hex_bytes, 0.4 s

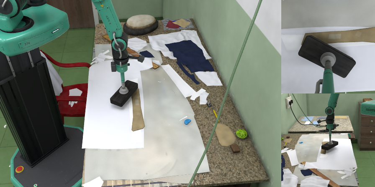R -97 886 1028, 0 100 1, 10 0 -100, 0. Camera 944, -1 66 75, 100 2 0

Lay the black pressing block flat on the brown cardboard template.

9609A082A7F77FB461FFF
